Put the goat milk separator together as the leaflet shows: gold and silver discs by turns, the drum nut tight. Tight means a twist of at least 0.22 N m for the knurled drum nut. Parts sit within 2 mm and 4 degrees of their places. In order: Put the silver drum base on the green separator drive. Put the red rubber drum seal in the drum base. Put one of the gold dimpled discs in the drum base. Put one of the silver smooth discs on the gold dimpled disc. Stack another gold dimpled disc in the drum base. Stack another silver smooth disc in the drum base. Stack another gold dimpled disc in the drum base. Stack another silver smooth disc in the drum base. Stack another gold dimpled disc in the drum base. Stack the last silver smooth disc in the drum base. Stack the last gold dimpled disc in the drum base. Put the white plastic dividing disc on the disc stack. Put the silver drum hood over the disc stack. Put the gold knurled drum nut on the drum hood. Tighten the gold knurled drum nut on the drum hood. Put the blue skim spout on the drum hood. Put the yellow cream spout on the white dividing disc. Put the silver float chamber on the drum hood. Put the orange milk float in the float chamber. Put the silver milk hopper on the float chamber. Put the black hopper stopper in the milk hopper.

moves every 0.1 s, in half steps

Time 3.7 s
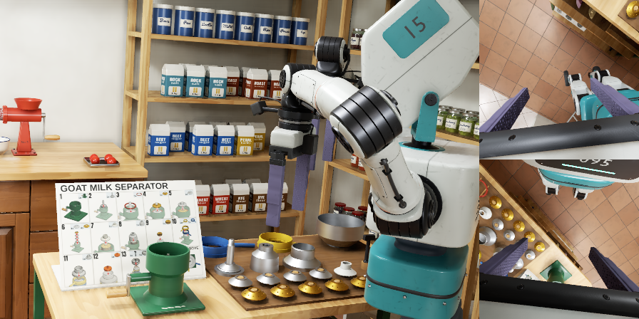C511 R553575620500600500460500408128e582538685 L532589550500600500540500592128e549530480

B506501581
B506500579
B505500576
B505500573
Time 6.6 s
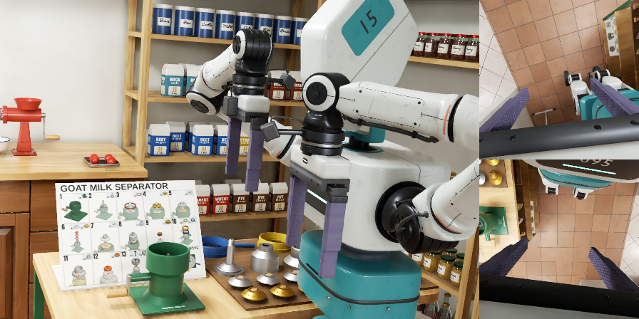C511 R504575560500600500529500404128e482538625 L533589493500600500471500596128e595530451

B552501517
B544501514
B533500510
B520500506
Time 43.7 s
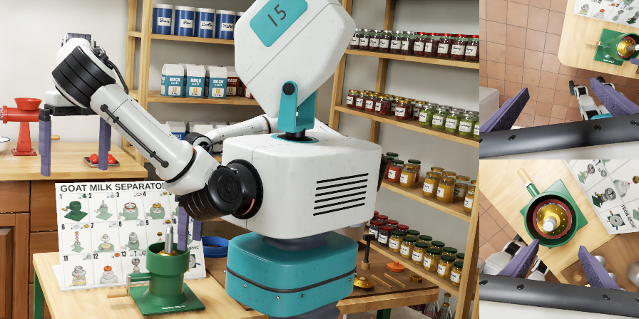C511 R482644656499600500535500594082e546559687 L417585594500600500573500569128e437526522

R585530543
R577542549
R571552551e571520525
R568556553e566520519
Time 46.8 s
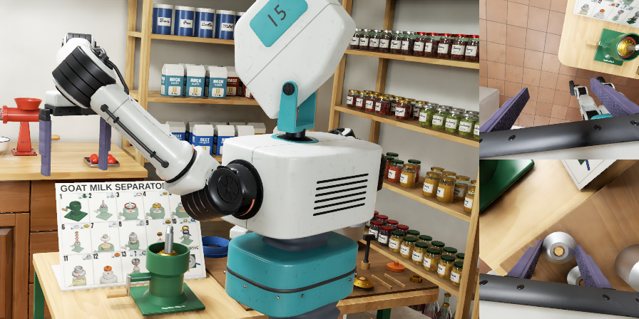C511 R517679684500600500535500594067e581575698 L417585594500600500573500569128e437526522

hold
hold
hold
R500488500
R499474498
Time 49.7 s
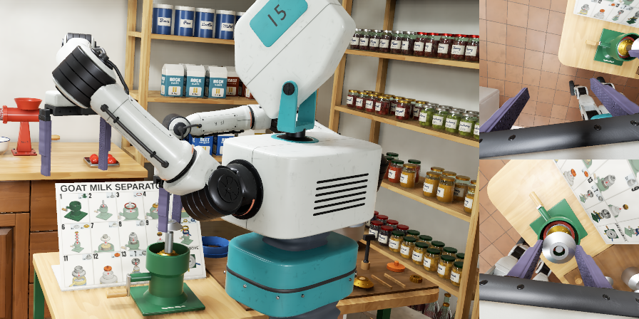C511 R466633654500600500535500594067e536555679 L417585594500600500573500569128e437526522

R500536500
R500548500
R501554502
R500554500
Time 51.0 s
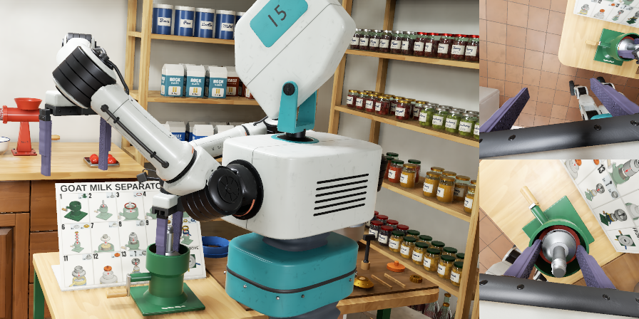C511 R466652654500600500535500594079e534565680 L418585594500600500573500569128e437526522

hold
hold
hold
R500496500
R500486500
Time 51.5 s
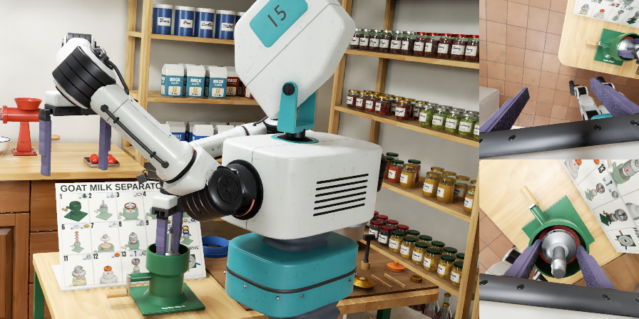C511 R466652654500600500535500594073e534565680 L417585594500600500573500569128e437526522

R500474500
R504456499
R513446500500500500509
R532462505
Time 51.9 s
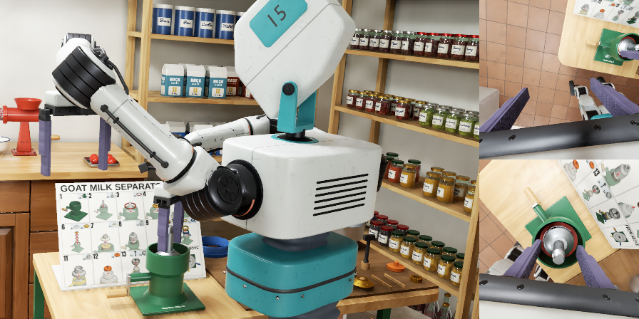C511 R467644654500600500535500594073e536561681 L417585594500600500573500569128e437526522

R554486511
R578506518
R593518524
R600530523e584498538
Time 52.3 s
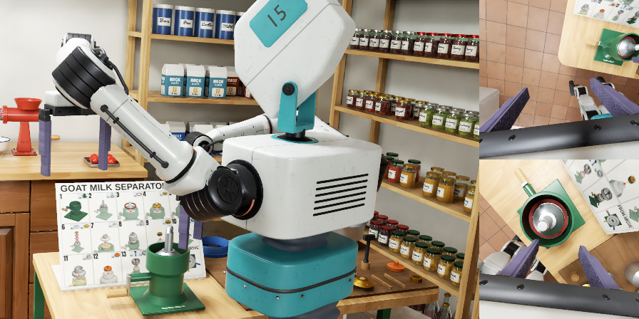C511 R483644658499600500535500594082e550559689 L417585594500600500573500569128e437526522

R600536523
R600538523
R600538523
R599540521
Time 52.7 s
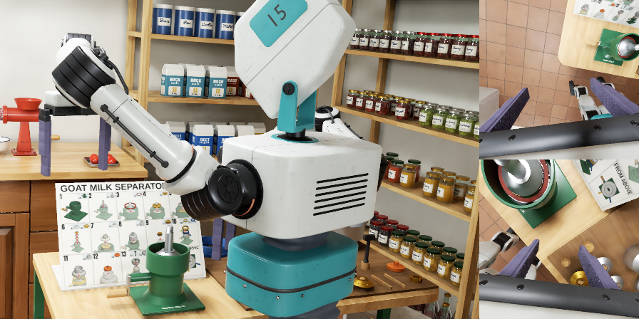C511 R505652663499600500535500594082e570561695 L417585594500600500573500569128e437526522

R599542521
R597540520
R597540520e592518496
R596542518e594522490
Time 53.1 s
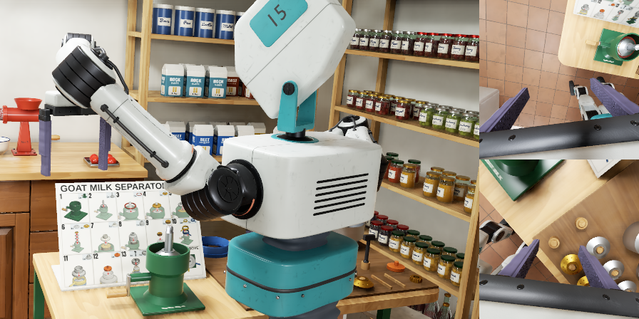C511 R527661668499600500535500594082e591566697 L417585594500600500573500569128e437526522

R593540518e602542483
R583536518e595542476
R569530517e580534472
R541526511e542526482
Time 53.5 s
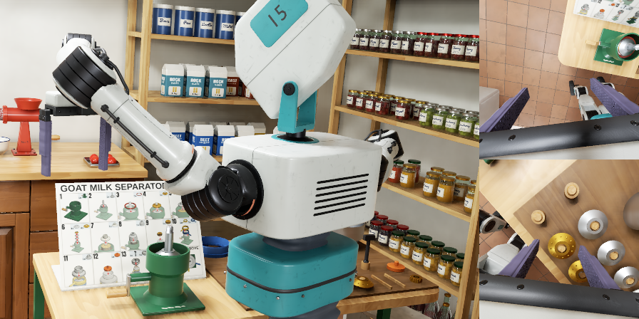C511 R545669672499600500535500594082e613574692 L418585594500600500573500569128e437526522

R518522506e513516494
Re500508500
R501504502
hold
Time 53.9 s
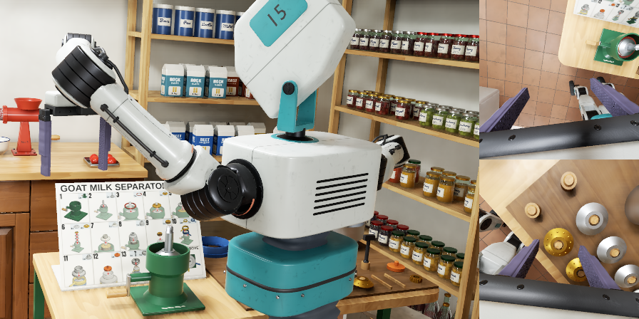C511 R547672673500600500535500594082e615576691 L417585594500600500573500569128e437526522

R500500500
hold
hold
R498500501
hold
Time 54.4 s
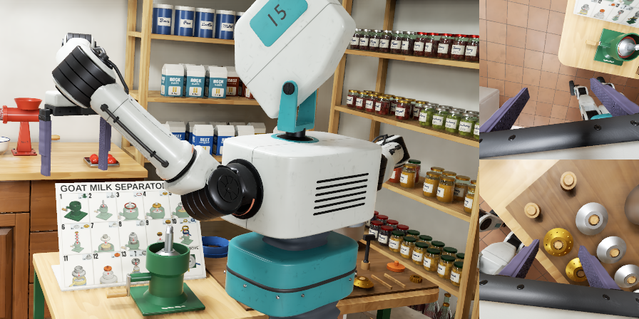C511 R547672673500600500535500594082e615576691 L417585594500600500573500569128e437526522

R497500500
hold
R500500500
hold
R500504500
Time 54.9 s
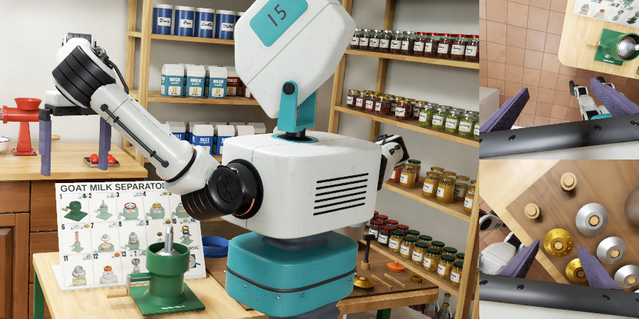C511 R547672673500600500535500594082e614576691 L417585594500600500573500569128e437526522

R500510500
R498520501
R498530501
R498530501
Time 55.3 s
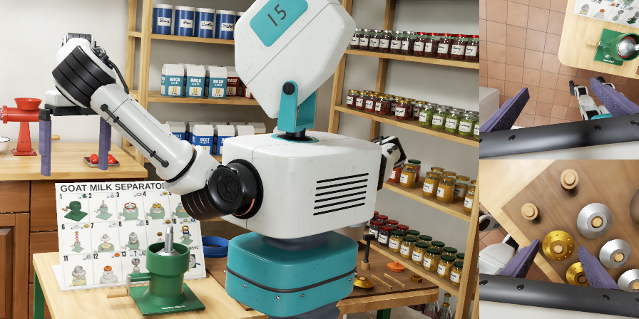C511 R547677673500600500535500594082e613577692 L417585594500600500573500569128e437526522

R498522501
R500512500
R500504500
hold
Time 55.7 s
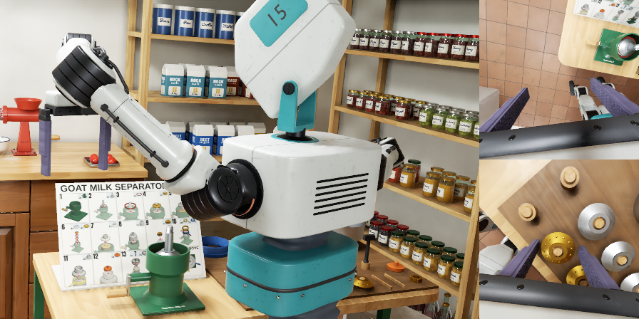C511 R547679673500600500535500594082e611578692 L417585594500600500573500569128e437526522

R500500500499500498481
hold
hold
hold
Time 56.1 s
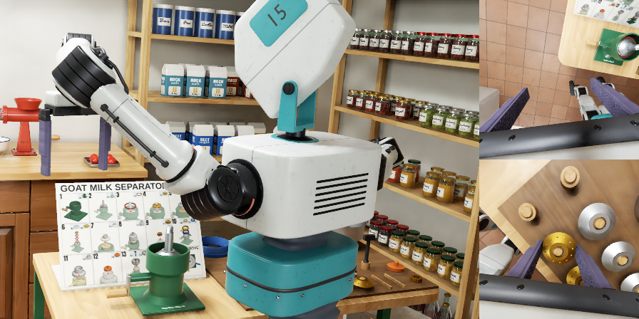C511 R547679673501600500535500594067e611578692 L417585594500600500573500569128e437526522

R500500500
hold
R500500500500500500494
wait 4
R502500499
hold
hold
hold
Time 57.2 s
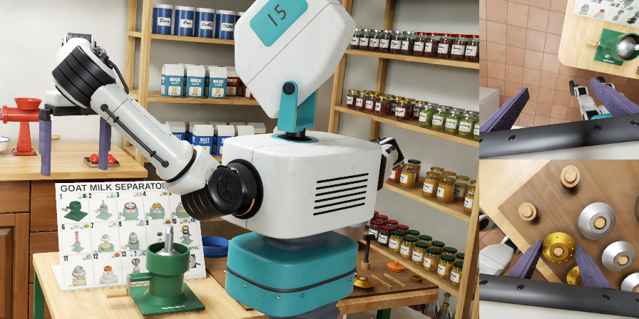C511 R547679673500600500535500594067e611578692 L417585594500600500573500569128e437526522

R500488500
R498472501
R490454500
R478440495
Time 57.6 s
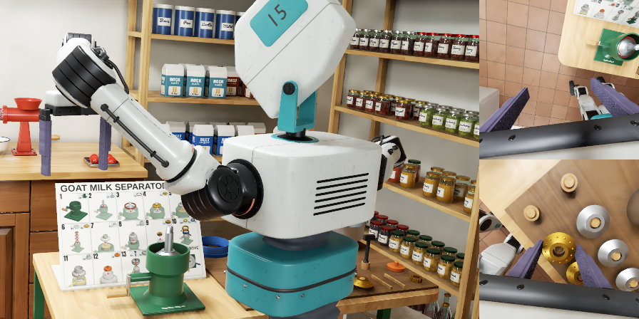C511 R545672673500600500535500594067e613577692 L418585594500600500573500569128e437526522

R450436488e455470518
R426442484
R411446481
R407448479
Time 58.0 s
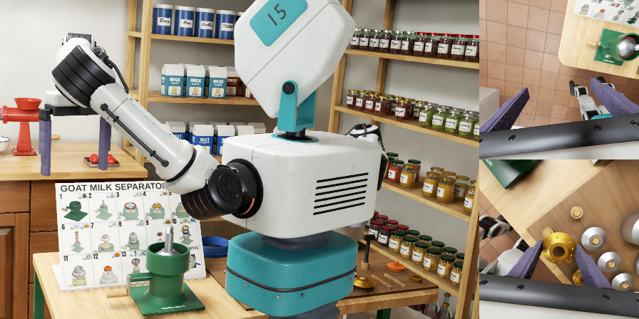C511 R529659669501600500535500594067e598571696 L417585594500600500573500569128e437525522

R408448481
R407448482
R407446482e412466495
R407446479
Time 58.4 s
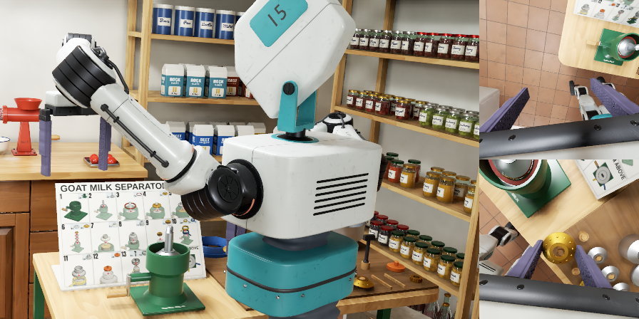C511 R508647665501600500535500594067e577564697 L417585594500600500573500569128e437526522

R409446475
R409448472
R407448476
R407450479
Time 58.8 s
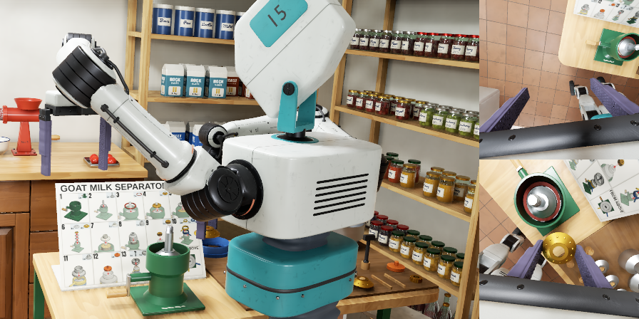C511 R488635659501600499535500594067e557559692 L417585594500600500573500569128e437526522

R407454479
R410462480
R422480482
R439498487
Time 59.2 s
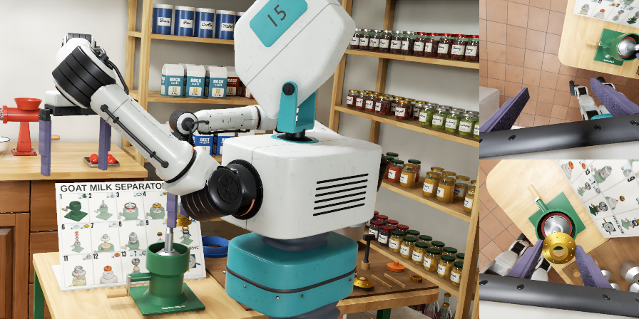C511 R470629654501600499535500594067e540557683 L417585594500600500573500569128e437526522

R463514491
R482522496
R494516502
hold
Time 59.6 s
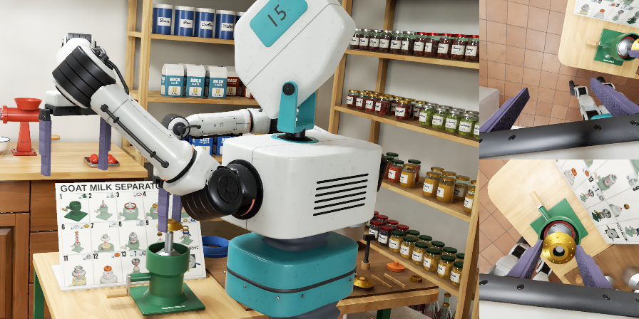C511 R466632654501600500535500594067e536559680 L417585594500600500573500569128e437526522

hold
hold
R500504500498500501500
R500510500495500504500
R500528500494500502500
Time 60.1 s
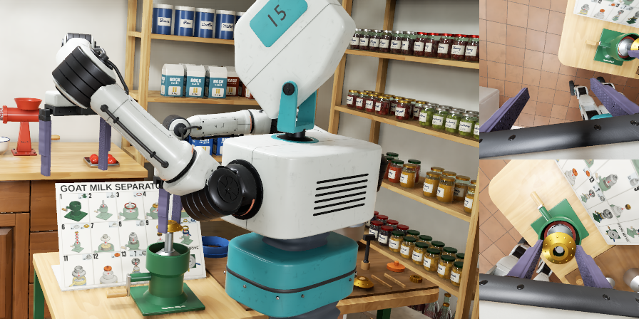C511 R466633654499600498535502594067e537560681 L417585594500600500573500569128e437526522

R500544500
R500554500498500501500
R502556499e501520504
R503550500
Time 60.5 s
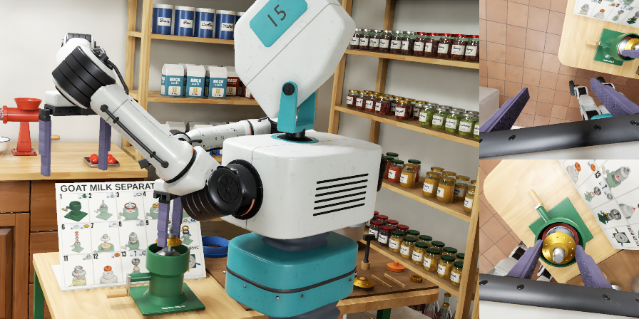C511 R466644654499600496535504594067e537565682 L417585594500600500573500569128e437526522

R503542500
R500532500
R500520500
R500510500
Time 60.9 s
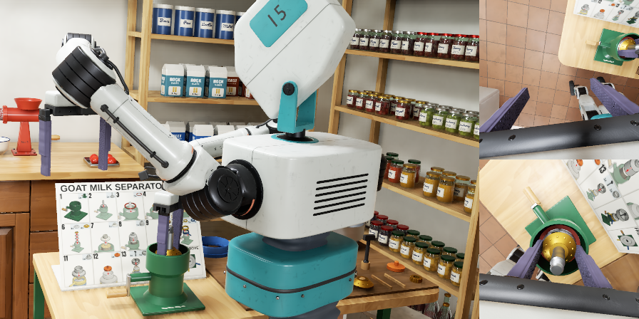C511 R466651654499600496535504594067e536568682 L417585594500600500573500569128e437526522

hold
hold
R500506500500500500514
R500506500500500500506
hold
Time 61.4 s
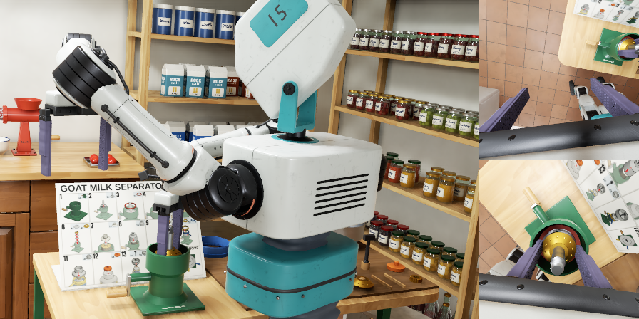C511 R466651654499600497535504594067e536568682 L418585594500600500573500569128e437526522

hold
R500506500
R500500500
R500496500
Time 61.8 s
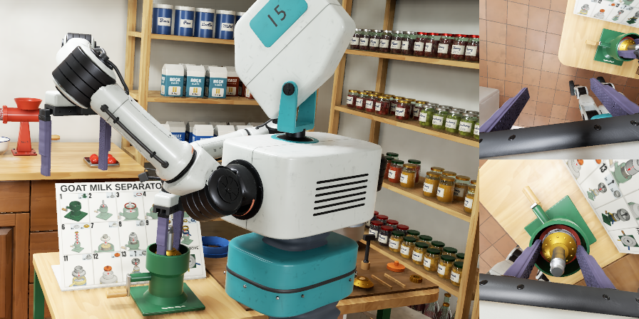C511 R466652654499600496535504594073e536569682 L417585594500600500573500569128e437526522

R500486500
R500474500
R503462500
R508458501500500500509
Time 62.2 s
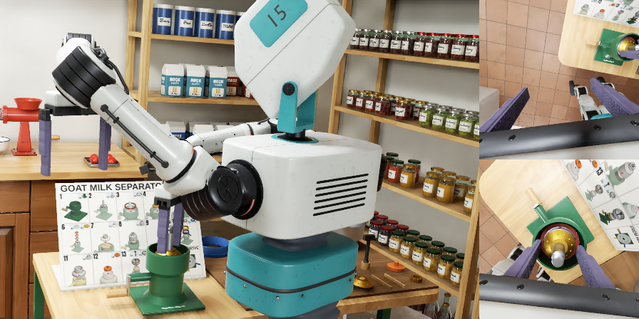C511 R467645654498600497535504594073e537566683 L417585594500600500573500569128e437526522

R526476500
R548498500
R575508507502500499500
R592508516
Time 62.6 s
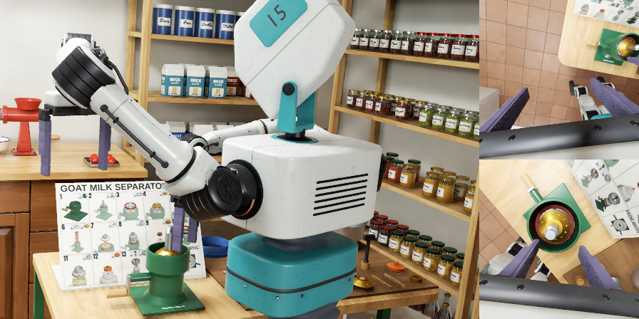C511 R479644655498600497535503594082e545563687 L417585594500600500573500569128e437526522

R599514529
R598522540500500497500
R593532546
R588538550500500497500e587512520
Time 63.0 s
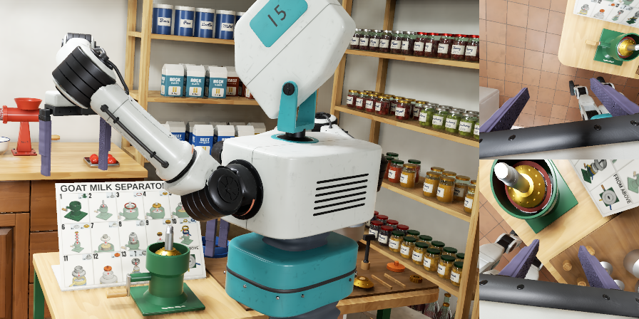C511 R500650664499600498535503594082e565565695 L417585594500600500573500569128e437526522

R587542556e591512515
R587542559502500499500
R587542559
R583542559503500498500
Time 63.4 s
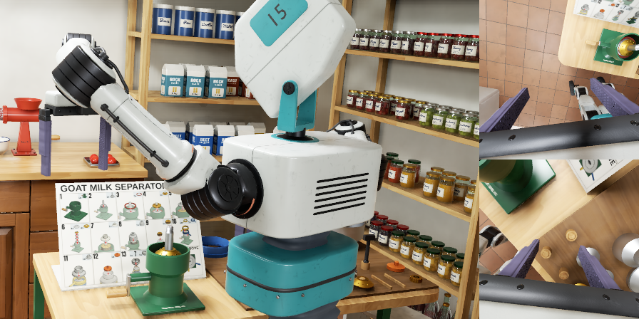C511 R519659677499600499535502594082e587569697 L417585594500600500573500569128e437526522

R577542562
R575544563
R567538559
R554532549502502499500
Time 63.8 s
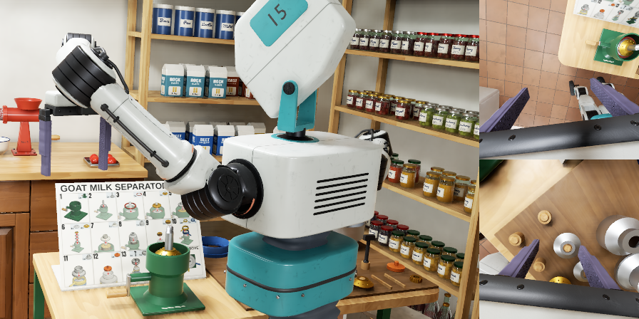C511 R535668690500600499535501594082e604574695 L418585594500600500573500569128e437526522

R532526531
R514522514502500499500e506502498
R505514506e496498501
hold
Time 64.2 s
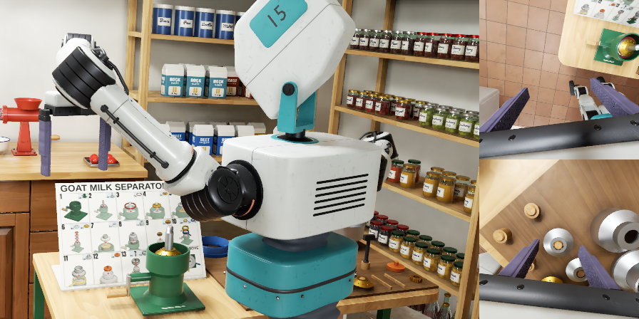C511 R538672693500600500535500594082e607575694 L417585594500600500573500569128e437526522

hold
hold
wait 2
R499506498
R499514498
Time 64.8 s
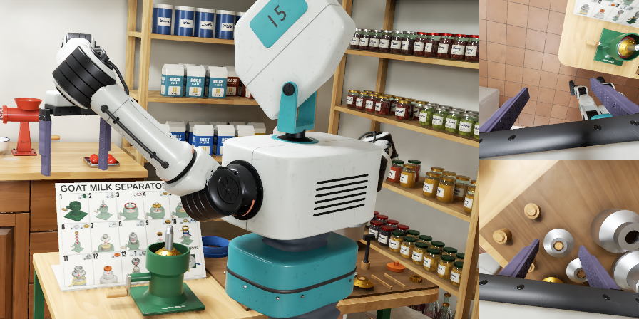C511 R538673693500600500535500594082e606575694 L417585594500600500573500569128e437526522

R499526498
R500532500
R500528500
R502518499
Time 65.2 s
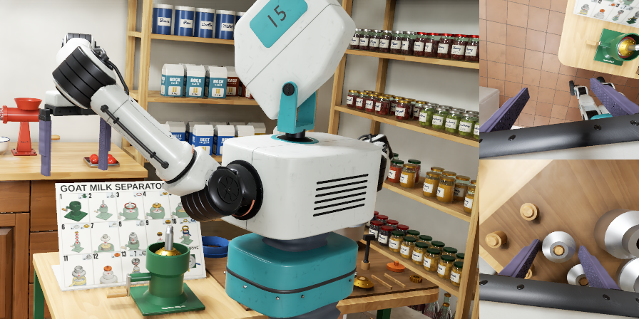C511 R538679693500600500535500594082e604577695 L417585594500600500573500569128e437526522

R502508499
hold
hold
R500500500500500500481
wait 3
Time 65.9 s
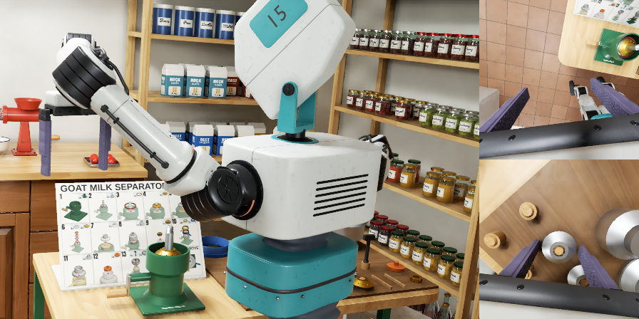C511 R538679693500600500535500593072e604577695 L417585594500600500573500569128e437526522

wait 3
R500500500500500500494
hold
hold
R500488500
R497472500
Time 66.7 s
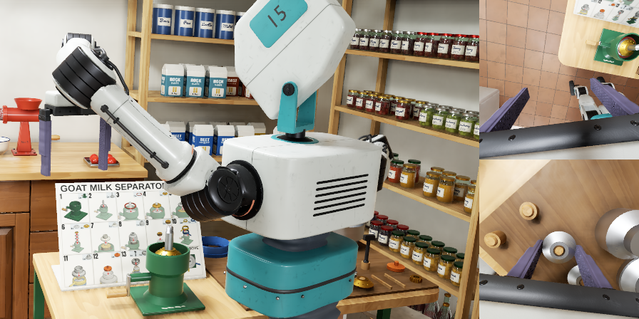C511 R538678693500600500535500594067e605577695 L417585594500600500573500569128e437526522

R489454496
R479440489
R457440478e466472509
R437446466
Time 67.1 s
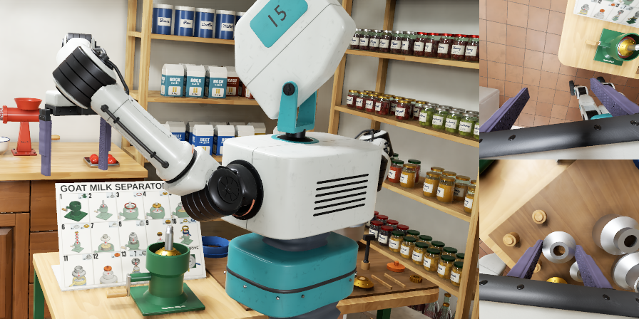C511 R532667690500600500536500593067e603573695 L418585594500600500573500568128e437526522

R424448458
R420446456
R418444458
R417442456
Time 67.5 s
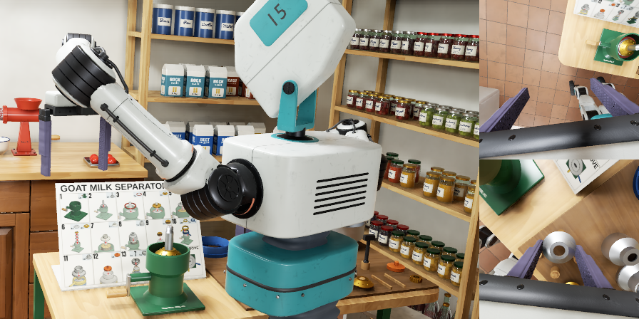C511 R515655681501600500536499593067e585568697 L417585594500600500573500569128e437525522

R417442453e415466493
R419442452
R420444454
R423448454
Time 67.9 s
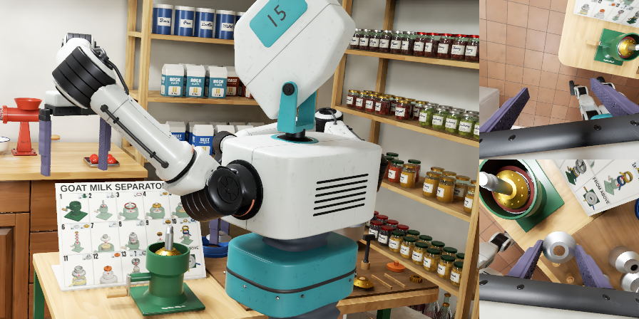C511 R497642670501600500536499593067e566561695 L417585594500600500573500569128e437526522

R423450454
R420450454
R418456458
R421464461
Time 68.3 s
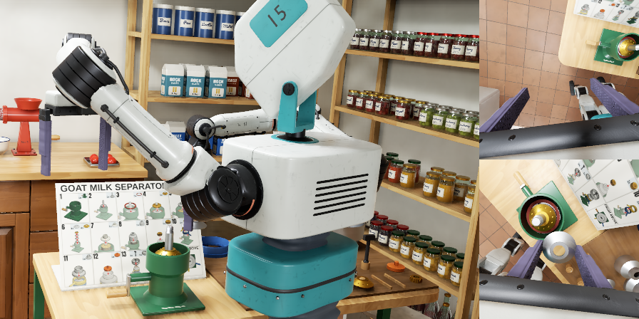C511 R480631660501600500536500593067e549556687 L417585594500600500573500569128e437526522

R430480463
R444498471
R465514482
R485520494e485502491
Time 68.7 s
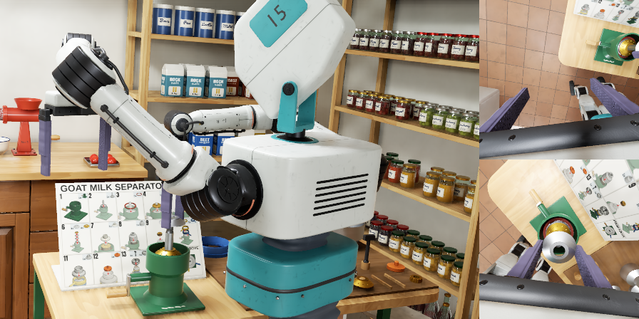C511 R467630654501600500535499593067e537557680 L417585594500600500573500569128e437526522

R496514498
R500504500
hold
hold
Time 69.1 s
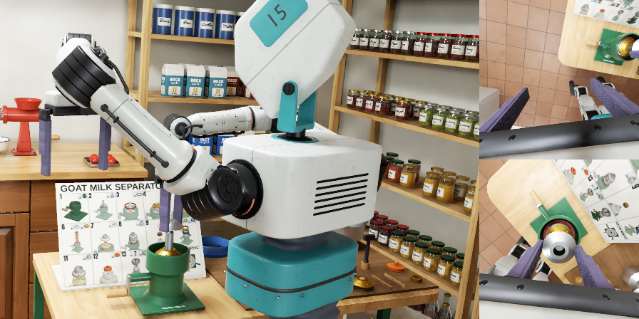C511 R467632654500600500535500593067e537557680 L417585594500600500573500569128e437526522

R498512501
R497526502
R498544501
R500558500
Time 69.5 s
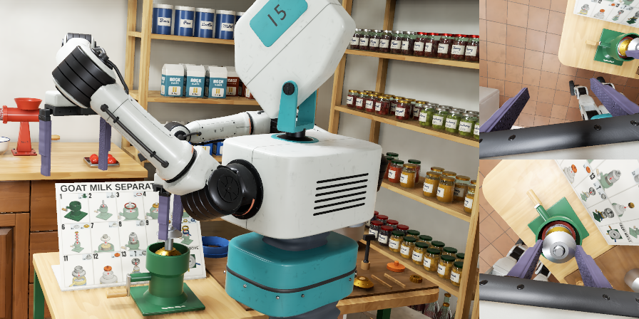C511 R467639654500600500536500593067e536559680 L417585594500600500573500569128e437526522

R500562500
R500556500
R502540499
R500526500
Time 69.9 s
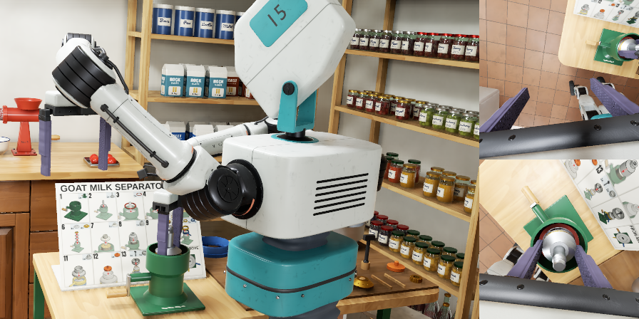C511 R467650654500600500535500594067e535565681 L417585594500600500573500569128e437526522

R500512500
hold
hold
R500506500500500500514
R500506500500500500506
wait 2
